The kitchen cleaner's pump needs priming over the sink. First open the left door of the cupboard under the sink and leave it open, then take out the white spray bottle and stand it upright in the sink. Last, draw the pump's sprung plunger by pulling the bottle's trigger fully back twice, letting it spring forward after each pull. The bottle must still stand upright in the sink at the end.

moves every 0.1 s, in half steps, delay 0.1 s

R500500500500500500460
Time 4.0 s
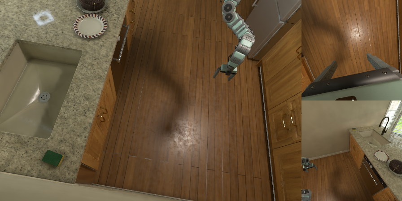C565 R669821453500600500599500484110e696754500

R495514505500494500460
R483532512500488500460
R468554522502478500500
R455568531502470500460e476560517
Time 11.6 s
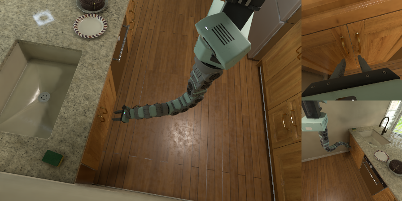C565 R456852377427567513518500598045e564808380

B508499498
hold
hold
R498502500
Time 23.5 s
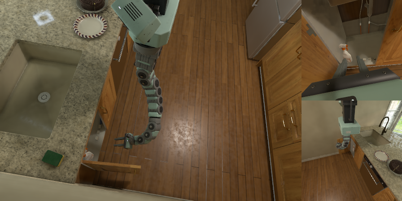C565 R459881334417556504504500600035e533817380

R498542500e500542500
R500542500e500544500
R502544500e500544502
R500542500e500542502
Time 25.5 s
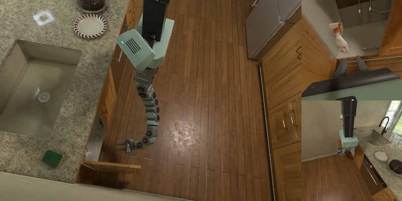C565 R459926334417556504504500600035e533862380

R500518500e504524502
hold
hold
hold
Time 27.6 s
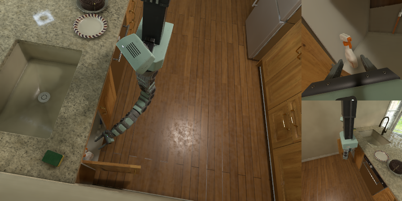C565 R415920335427551455447499585064e505875410

R452498451498484500500
R466508468500492500500
R486508484
hold
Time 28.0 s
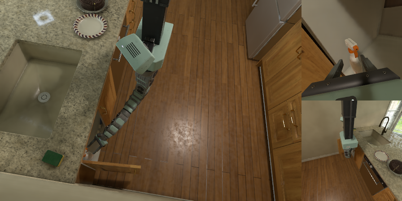C565 R405920325433550445437500577064e487874410

R500502502
hold
hold
hold
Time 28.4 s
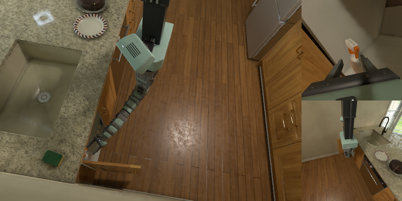C565 R404920324433550445436500577064e485874410

hold
R502502500
hold
R500502500
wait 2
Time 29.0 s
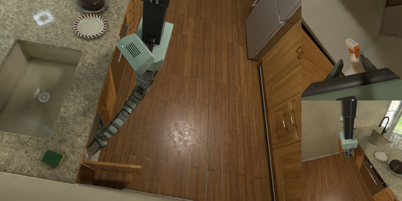C565 R405921324433550445436500577064e486874409

hold
R487508491
R472516481
R463522474
R463522476
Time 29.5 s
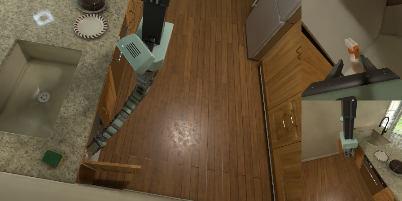C565 R402923323433550445436500577064e483874407

R469524479
R472518481
R474518481
R476516481
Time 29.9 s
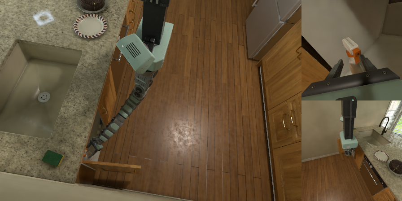C565 R395927318433550445436500577064e478873399

R480518484
R482512484
R491508489
R498502496
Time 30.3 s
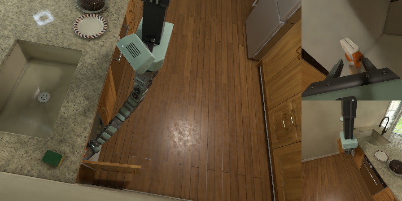C565 R390931314433550445436500577064e475872392

hold
R500500500500500500460
R498500498498500500460
R500500498498500500460
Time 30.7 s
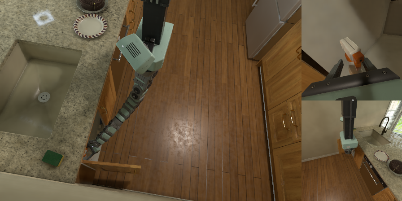C565 R390931314433550445436500577064e474872391

hold
R500500500500500500460
R500500500500500500460
R500500500500500500460
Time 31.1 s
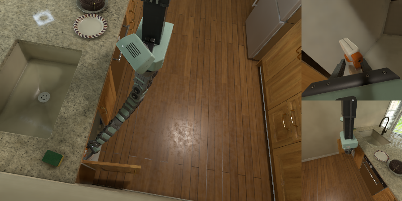C565 R390931313433550444436500577043e474872391

R500500500502500500465
hold
hold
R500498502500500500500
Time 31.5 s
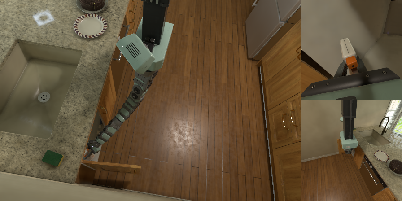C565 R390931313433550445436500577031e474872391

R500486504
R505474507
R519458506e518500530
R537458510e537506538
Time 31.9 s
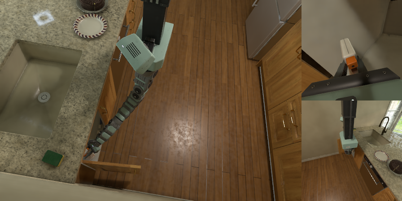C565 R391929315434551445436500577031e474872394

R568464510496498502500e559514539
R590482514e579518539
R602488512496498500500e591516534
R606488510
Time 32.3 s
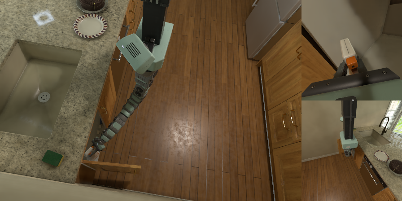C565 R404923318434551445436499577031e485874402

R608484508496498502500
R610490511498498502500
R608490512e609498518
R604494510496498502500e610494511
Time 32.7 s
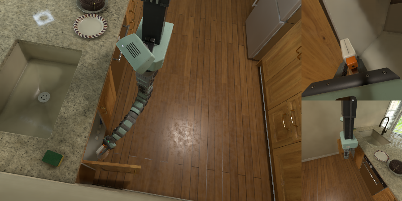C565 R427921321435551444435500576031e505875408

R589490506496498502500e597488507
R577494507e581484507
R557494501498498500500e561484501
R538494498
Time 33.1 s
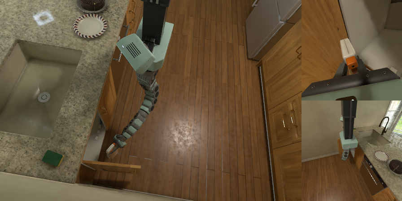C565 R446921323435551443434500575031e525873410

R518496498
hold
hold
R500496498
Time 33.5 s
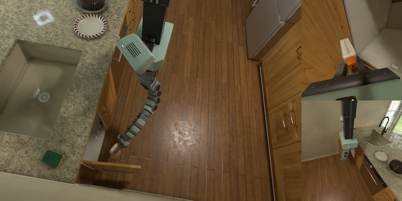C565 R452921323436550442433500575030e530872410

hold
hold
hold
R500494498
hold
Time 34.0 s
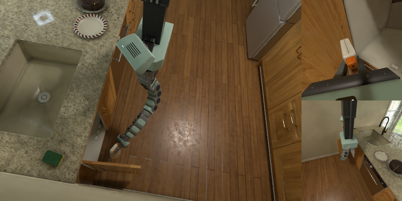C565 R452921323436550442433500575030e530872410

hold
hold
hold
hold
R500490498
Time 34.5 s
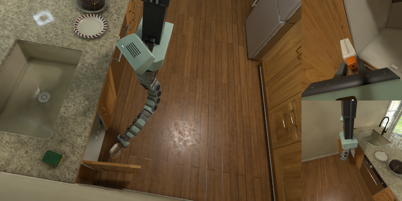C565 R452921323436550442433500575030e530872410

R500482498e502486502
R500474498e502474500
R498466498498500502500e502466500
R500462500e500462502
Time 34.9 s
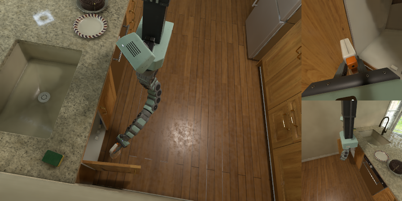C565 R452918323436550442433501575030e530869410

R500454500e502458502
R500448498e500456502
R500442498e500454504
R498442500e500452504
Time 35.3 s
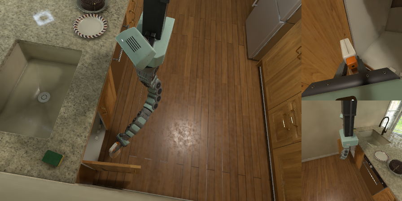C565 R452909323436550442433500574030e530861410

R498446498e502452502
R498450498e502454500
R500452498e502454500
R500452500e502454500
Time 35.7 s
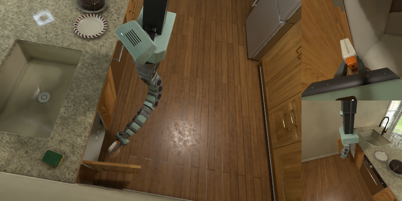C565 R451899323435550442433500575030e530851410

R500448500e502452502
R500448498e500452502
R500448498e502452500
R500448498e502452500
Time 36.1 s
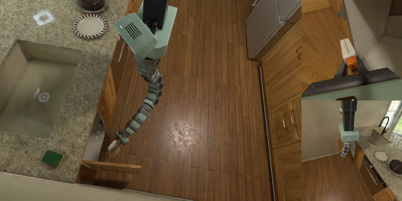C565 R452889323436550442433500574030e530841411

R500452500e502454500
R500454498e502456500
R500452498e500456500
R500450500e500454502
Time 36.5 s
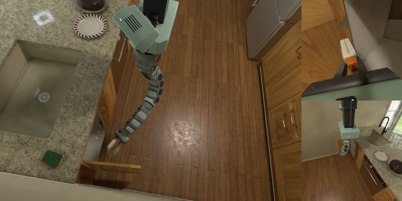C565 R452879323435550442433500574030e530832410

R500450500e502454502
R500454498e502456500
R500452498e502454500
R500450498e500452500
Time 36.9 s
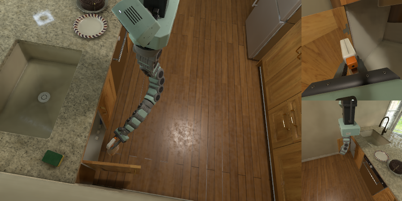C565 R452870323436550442433500574030e530822411

R500448500e500452502
R500450500e502452500
R500450500e502452500
R500448500e502452500
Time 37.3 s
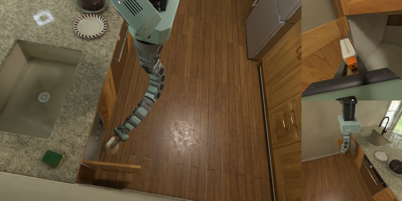C565 R452860323436550442433500574030e530813411

R500450500e500452500
R498450498e502454500
R498450498e500456500
R500454500e500456500
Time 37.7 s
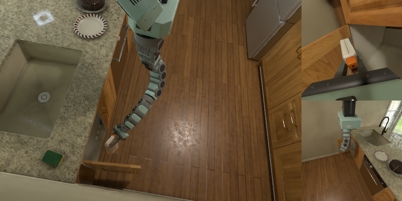C565 R452850323436550442433500574030e530803410

R500450498e502454500
R500452500e502454500
R500452500e500454500
R500454498e502454500
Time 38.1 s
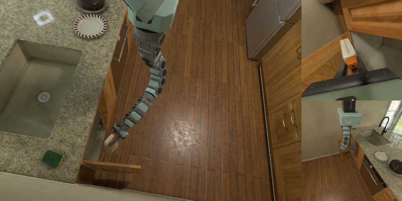C565 R451841323436550442433500575030e530793410

R500458498e502454498
R500464500e504458498
R500472502e502468500
R502480502e502480500
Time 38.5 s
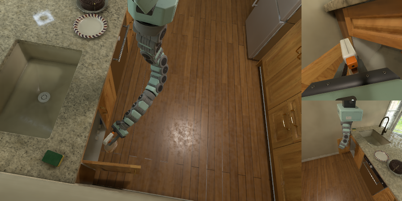C565 R451833323435549442433500575030e530784410

R502486498e502490500
R502492498e500498500
hold
hold
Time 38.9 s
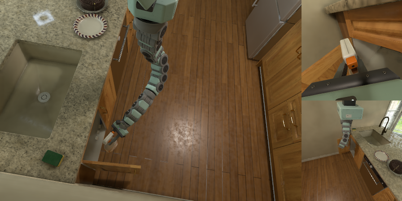C565 R452831323435550442433500575030e530782410

R500474498500504500500
R500452496500508500500e522476479
R499426490498514502500
R494406487496518502500
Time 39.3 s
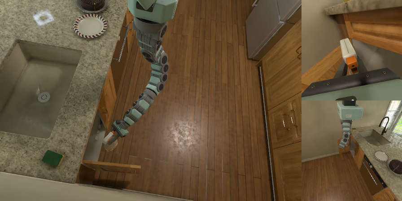C565 R452827323434551444435500576030e532780408

R494394487498520502500
R495386489496522502500e534442446
R492382487496524502500e530442444
R492380483496524500500e517448438
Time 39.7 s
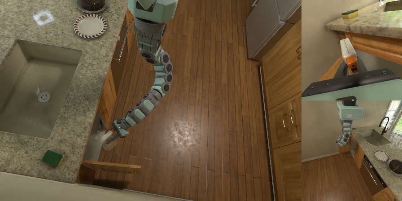C565 R451807321427551454446499584031e540769399

R490378481496524502500e509454437
R494380481496524502500
R498382482496522502500
R500380484496522502500
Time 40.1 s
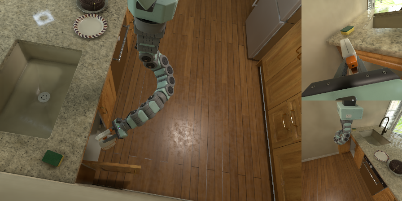C565 R451784318420551467462499592030e542758385

R498380486496524502500e501452421
R496380486496524502500e500448417
R491382491496524502500e494444416
R482382500496524502500e485444419
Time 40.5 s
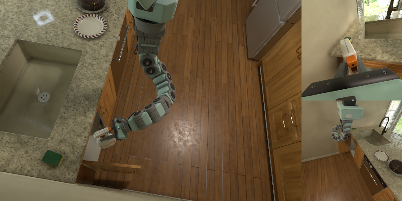C565 R451761316416551481477499597030e542749369

R467388514496526502500e473444423
R453400530496526502500e464448432
R437420550498526502500e456458449
R429438565498524502500e460460468
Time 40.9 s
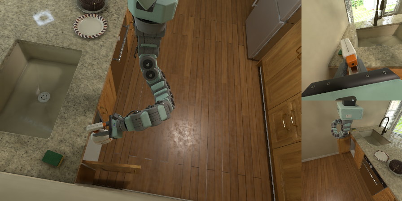C565 R446740318414551496495500600030e537737353

R420460578498520504500e456474487
R421478584500518502500e451488498
R420488588502516502500e444498503
R421494586500514500500e440502505
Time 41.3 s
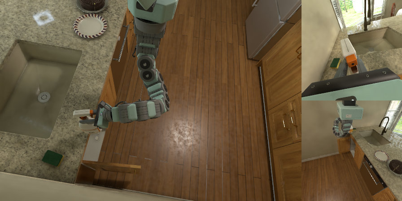C565 R430731334414550508509501600030e528731349

R421500586500514500500e436504507
R423498583502514500500e434502506
R423494583502516502500e430498504
R423494581500514502500e430498508
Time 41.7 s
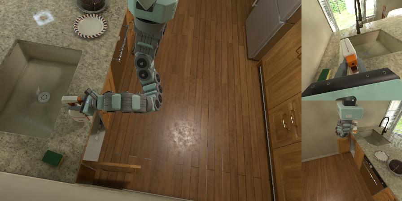C565 R414732351415550517519500598030e515732351

R425494581500514500500e426496509
R427496585500514500500e425494511
R425494583500514500500e423494513
R425494581500514500500e419494515
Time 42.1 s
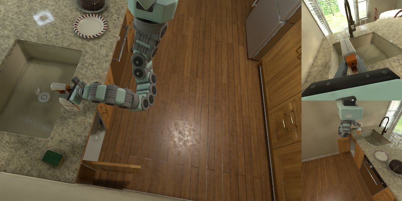C565 R398732369417550525529500596030e500732353

R423490581500514500500e416492518
R423490579500512502500e416492522
R423492579498512502500e409500531
R425492579498512502500e405500535
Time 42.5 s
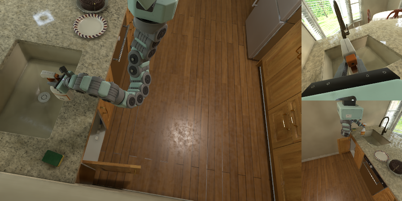C565 R382732386420550534539500592030e483731357

R425490581500514502500e408498537
R425492579500514500500e412496540
R429494579500512500500e417494544
R431496581500510500500e425494547
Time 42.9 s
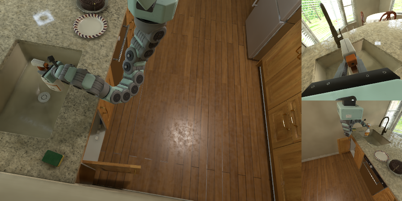C565 R367732402424550542548500588030e463731365

R431510583500506500500e432500554
R431520581e439508564
R437540578500496502500e460522567
R445558567500488500500e479528565
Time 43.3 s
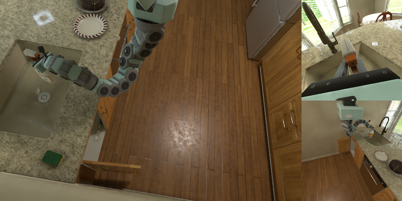C565 R352734419426550545553500585030e449732376

R463566549500482498500e497532557
R480562535500482498500e504540554
R487554526500482500500e504560570
R493566523500478500500e508582600
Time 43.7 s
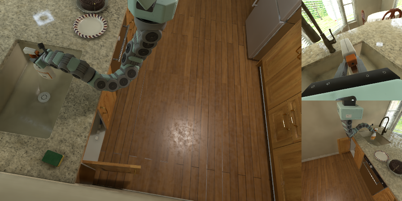C565 R344747431422550538544501590030e447739389

R497578523502474500500e520588618
R500588520502470500500e533584631
R504598516502466500500e543574640
R508596513502464498500e545558640
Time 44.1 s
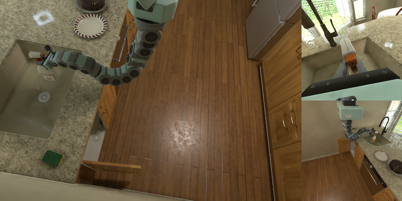C565 R342764435416549523527501596030e451757412

R507588511502468498500e539540628
R503574510500472500500e529522613
R503558510500476500500e524508598
R505548509500482500500e517498581
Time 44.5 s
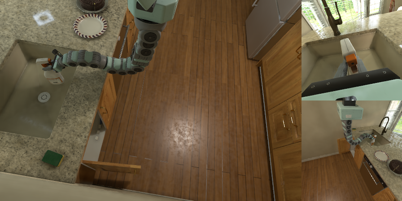C565 R343783438413549504505500600030e459767438

R505540507500486498500e512492565
R503526506500490498500e506488548
hold
R500498502
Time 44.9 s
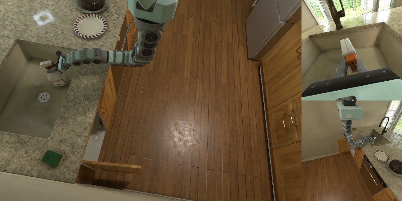C565 R344793440413550494494501600030e462766452

hold
hold
hold
hold
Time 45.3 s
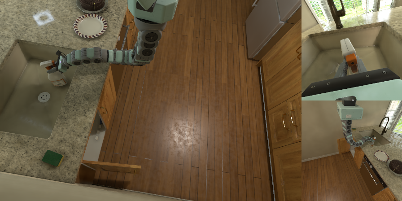C565 R345793440414550494493500600030e462765453

R498498500
R500502498
R500506498e501494510
R502508500e502492514
